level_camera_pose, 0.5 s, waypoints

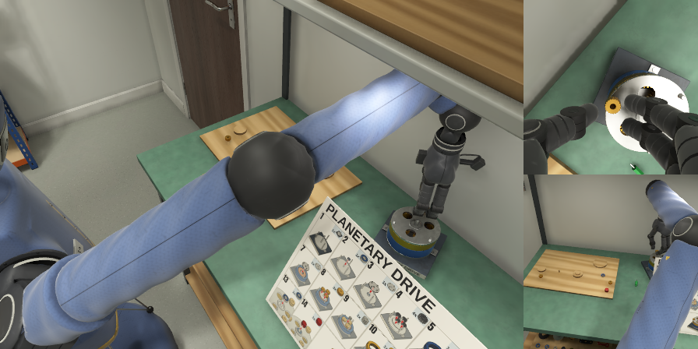R 380 727 624, 1 100 0, -28 0 -96, 28, tips 0 -26 176, 15 25 178, -15 24 178. Base. Camera 844, -1 71 71, 100 2 0
R595682406501600500472500404028t500500500i500500500m500500500 B500500500

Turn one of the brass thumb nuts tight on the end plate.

R595682404501600500562499421028
